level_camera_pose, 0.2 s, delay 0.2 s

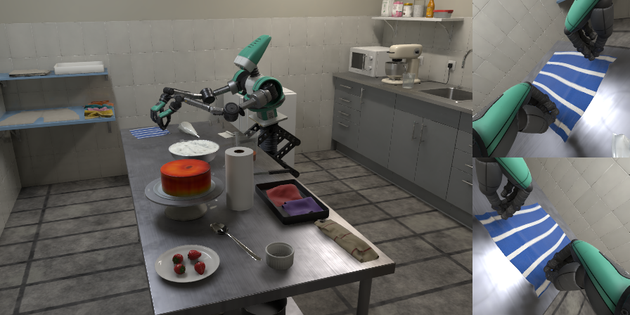R -535 713 2709, -2 100 -2, -70 -3 -71, 0, tips 15 47 122, 21 55 127, 4 50 124, -12 54 122, -29 56 110. L -466 713 2559, -3 100 0, 100 3 -1, 0, tips 14 -49 121, 22 -54 126, 4 -50 123, -13 -54 122, -29 -56 110. Base. Camera 1594, 0 34 94, 100 1 0
R366678927498600498430497429000t500500500i500500500m500500500r500500500l500500500 L384678890497600500600503499000t500500500i500500500m500500500r500500500l500500500 B500500500

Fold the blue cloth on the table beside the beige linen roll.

R365679927498600498429498430051t500466502i500526498m500530501r500527499l501526499 L383679889497600499600503499051t501536503i499474499m499469502r500473499l501474498
